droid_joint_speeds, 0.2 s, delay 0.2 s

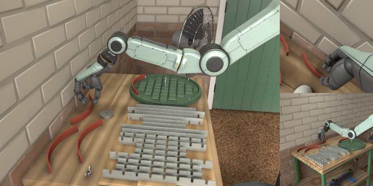R joints 15 44 61 -2 -69 4, 829 -186 41, 0 0 -100, 95 -31 0, 23, tips 19 35 148, 31 77 150, 8 77 150, -14 48 79. Torso joints 627. Base. Camera 776 733 514, -14 -88 -44, -99 16 -1

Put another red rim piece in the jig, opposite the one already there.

[0.00, 0.00, 0.00, 0.00, 0.00, 0.00, 0.80, 0.000, 0.000, 0.000, 0.000, 0.000, 0.000, 0.000, 0.000, 0.000, 0.000, 0.000, 0.000, 0.000, 0.000, 0.000, 0.00]
